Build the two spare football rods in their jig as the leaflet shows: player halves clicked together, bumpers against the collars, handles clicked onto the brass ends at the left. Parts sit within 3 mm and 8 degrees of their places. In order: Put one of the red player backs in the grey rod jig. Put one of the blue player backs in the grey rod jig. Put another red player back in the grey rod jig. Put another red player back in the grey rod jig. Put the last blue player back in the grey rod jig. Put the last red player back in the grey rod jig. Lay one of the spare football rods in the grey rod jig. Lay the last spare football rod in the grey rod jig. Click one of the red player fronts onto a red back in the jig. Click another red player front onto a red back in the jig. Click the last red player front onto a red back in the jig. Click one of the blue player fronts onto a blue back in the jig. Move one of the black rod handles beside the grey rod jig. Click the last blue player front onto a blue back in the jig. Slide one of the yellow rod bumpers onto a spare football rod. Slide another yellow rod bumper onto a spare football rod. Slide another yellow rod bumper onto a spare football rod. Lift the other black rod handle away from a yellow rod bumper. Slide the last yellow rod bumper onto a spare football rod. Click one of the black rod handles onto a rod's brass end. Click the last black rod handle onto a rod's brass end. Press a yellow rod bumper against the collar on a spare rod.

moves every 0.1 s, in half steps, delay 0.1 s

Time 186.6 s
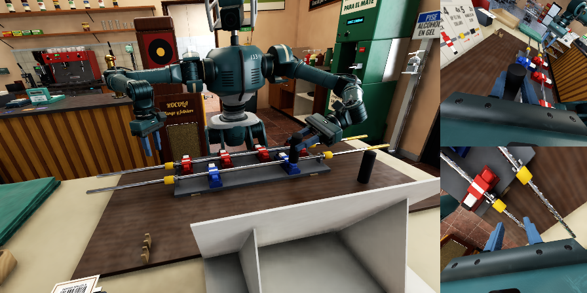C525 R430574412499600499463498407041e384515473 L553567398410538477464469588030e634536482

L623506567557462494500e558442592
L623508567558456495500
L623506565559450497500
L623506565557446498500
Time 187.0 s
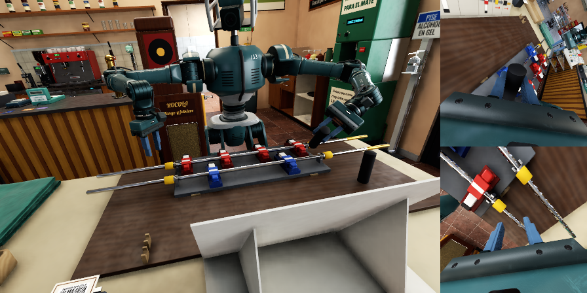C525 R430574412499600499463498407041e384515473 L579568413421553470440440553030e645525503

L626508564555442499500
L626506564553438499500
L624506563549436501500
L624506565544434505500
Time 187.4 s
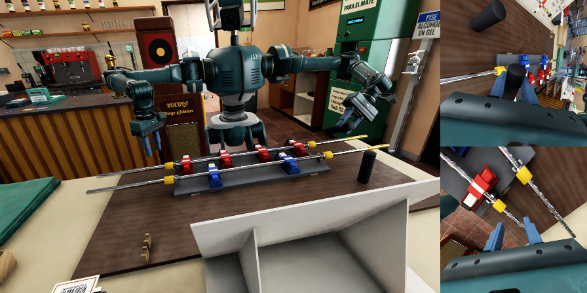C525 R430574412499600499463498407041e384515473 L606569426436567462429430497030e647519523

L627504566541432506500
L624504565534432506500
L624504565531432508500
L624504565527432509500e486490561
